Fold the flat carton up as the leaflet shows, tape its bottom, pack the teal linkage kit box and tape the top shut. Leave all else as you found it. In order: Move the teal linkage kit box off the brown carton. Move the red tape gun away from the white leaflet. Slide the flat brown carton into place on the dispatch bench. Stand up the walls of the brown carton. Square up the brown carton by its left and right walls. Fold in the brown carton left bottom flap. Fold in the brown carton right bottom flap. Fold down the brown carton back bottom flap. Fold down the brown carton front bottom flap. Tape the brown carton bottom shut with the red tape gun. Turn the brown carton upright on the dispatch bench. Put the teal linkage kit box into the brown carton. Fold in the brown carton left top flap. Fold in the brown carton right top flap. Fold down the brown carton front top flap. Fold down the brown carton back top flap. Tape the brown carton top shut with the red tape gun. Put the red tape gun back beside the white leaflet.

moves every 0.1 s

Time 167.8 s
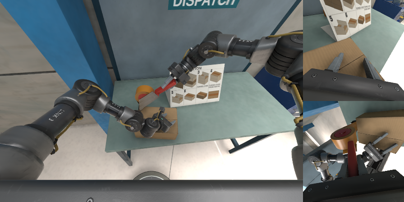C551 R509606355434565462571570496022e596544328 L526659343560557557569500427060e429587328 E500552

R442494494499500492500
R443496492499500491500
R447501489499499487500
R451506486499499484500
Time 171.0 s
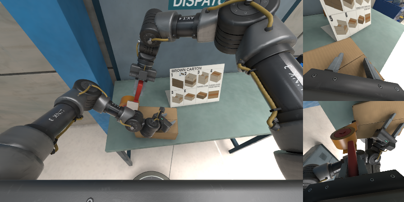C551 R479602343473588460596527495022e548526330 L526659343560557557569500427060e429587329 E500552

R519505500499500497500
R511505501
hold
hold
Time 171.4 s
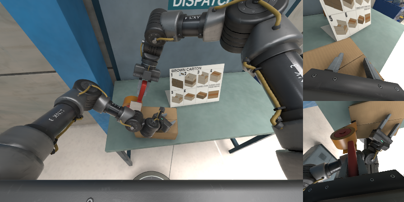C551 R483602342474588459596527495022e552526330 L526659343560557557569500427060e429587329 E500552

R509505501499500499500
R516504501 L500509498
R522504500500500500500 L500502490
R523503500500500500500 L499495478
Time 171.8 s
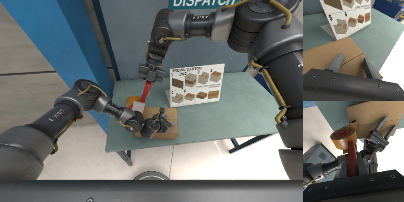C551 R489602342472587460596528495022e557526330 L525659340559558556569500427060e429587328 E500552

R522503500 L496492463498501503500
R520503499499500500500 L491491452498503504500
R518503497500500500500 L481494457497508508500
R518503497 L472495470496512511500e482482505
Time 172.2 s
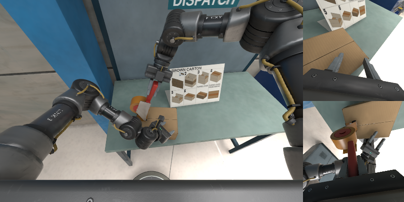C551 R496602341470587460595530495022e566526330 L520656325558564551564503423060e427587328 E500552

R518503499500500500500 L468495483495514513500
R519503500 L466496486494514515500
R521503500500500501500 L465496487494514516500
R523503498500500501500e522498496 L465495487494514516540
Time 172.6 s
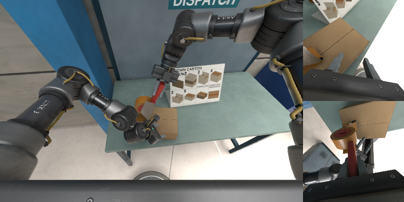C552 R503603341468586460594533495022e574526329 L508654318553577535547508412060e422575331 E500552

R526504497500500502500 L464496490494514516540
R527504497500500502500 L462496494494514516540
R528504498500500502500 L460498501494514516540
R528504499499500502500 L460499507494514516540
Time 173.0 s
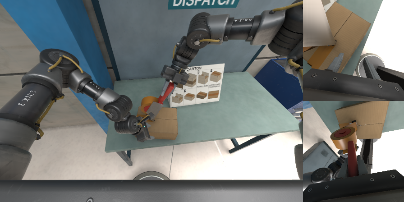C551 R513603340464584460593537495022e585527327 L493653317542589521528509404060e418560333 E500552

R528504499500500502500 L460499512494514516540e487467499
R529504498500500502500 L460499515494514515540e488469498
R532505498500500503500 L463499520494514515540e488475497
R535506498500500504500 L469502526494514515529e492489498
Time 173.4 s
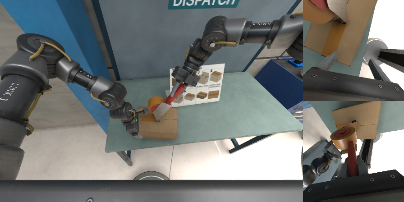C551 R524604340459582460590543495022e597528324 L478652323526596507508505400103e413548332 E500552

R537507498500500504500 L485504538495512513500
R538507498500500504500 L501508548496509510500
R538508498500500505500 L511513548498506507500
R539508497500500505500 L513516541499505505500
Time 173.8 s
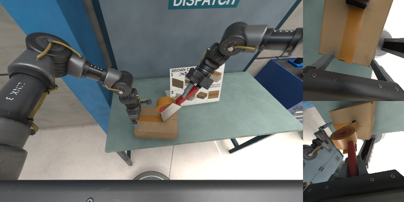C552 R538606339451578460586551496022e610531317 L478656340514599500496500400110e419549333 E500552

R538508497500500505500 L508519524
R538509497500500505500 L503519510500501501500
R537510497500500505500 L499513502
R536510497500500505500 L499506500
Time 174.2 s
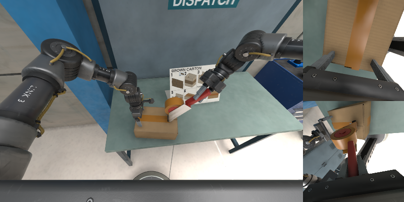C551 R552609338443572461580560496022e621535311 L480661345512599499494500400110e424553334 E500552

R538511498500500505500e518503485
R539511499500500506500e515502486
R538511500500501505500
R535510499500500505500
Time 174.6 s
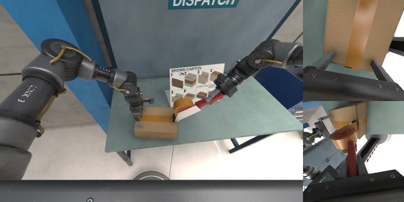C551 R566612337435565461572569496022e628537305 L479661345512599499494500400110e424553334 E500552

R532510499500500504500e508509494
R530510499500500504500
R526512500500500504500
R521512501501500507500e502513499
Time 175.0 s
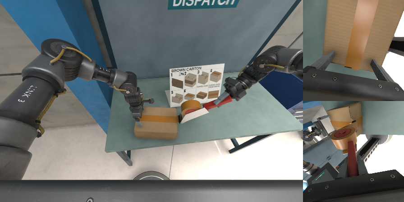C551 R578616336431561461568573496022e630540303 L479661345512599499494500400110e424553334 E500552

R515515501501500509500e501518501
R510517501501500510500
R500515501500500509500
R491512501500500507500
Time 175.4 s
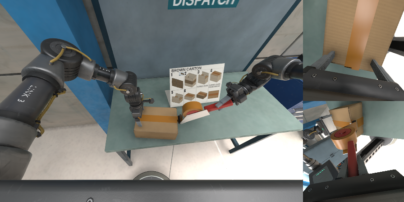C551 R580622336425554462560580496022e630547304 L479661345512599499494500400110e424553334 E500552

R490512501500500505500
R495513501
R497514501501500506500
R497515501
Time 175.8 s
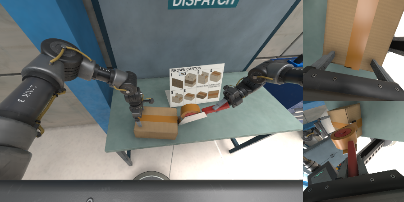C551 R580629337425554462560580496022e630551305 L479661345512599499494500400110e424553334 E500552

R497514501
R496511501500499505500
R490502501500499501500
R484491501500499496500
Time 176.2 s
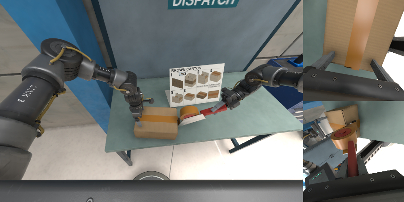C551 R579633337425555462560580496022e628554306 L479661345512599499494500400110e424553334 E500552

R477482502500499492500
R474478502499500490500
R472479502499500489500
R472481502499500489500
